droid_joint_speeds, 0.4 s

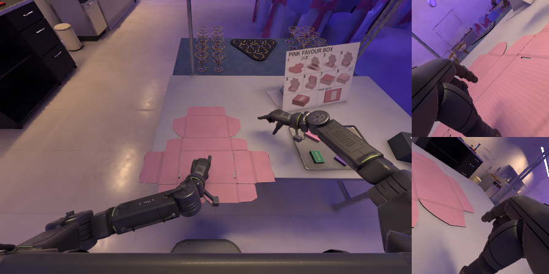R joints 42 49 -51 68 121 -38 -71, 610 -275 863, 27 30 -92, 62 68 40, 59, tips 13 -11 103, 13 85 105, 5 36 63, -9 34 55, -18 33 51. L joints 20 28 -73 118 -28 -68 69, 409 -4 828, 38 -10 -92, -88 25 -40, 61, tips 13 11 103, 13 -89 103, 5 -36 63, -8 -34 55, -18 -32 50. Torso joints 752. Base. Head 0 53. Camera 127 -1 1414, 60 0 -80, 0 -100 0

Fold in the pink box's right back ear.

[0.00, 0.00, 0.00, 0.00, 0.00, 0.00, 0.00, 0.27, 0.000, 0.000, 0.000, 0.000, 0.000, 0.000, 0.000, 0.000, 0.000, 0.000, 0.000, 0.000, 0.000, 0.000, 0.000, 0.04, 0.02, -0.04, -0.01, 0.01, 0.01, 0.05, 0.24, 0.000, 0.000, 0.000, 0.000, 0.000, 0.000, 0.000, 0.000, 0.000, 0.000, 0.000, 0.000, 0.000, 0.000, 0.000, 0.000, 0.000, 0.000, 0.000, 0.00, 0.00]
